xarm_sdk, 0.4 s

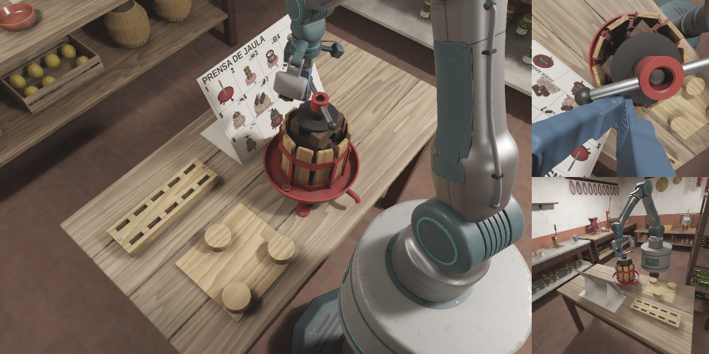R 483 -193 309, 0 0 -100, -37 93 0, 0. Base. Camera 98 430 1029, 35 -43 -83, -79 -62 -1
arm.set_servo_cartesian([482.6, -192.6, 308.9, 179.7, 0.1, -158.1])
arm.set_gripper_position(0)
base.move(0.0, 0.0, 0.0)

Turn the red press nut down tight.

arm.set_servo_cartesian([449.9, -234.6, 308.0, 180.1, 0.3, -154.7])
arm.set_gripper_position(3)
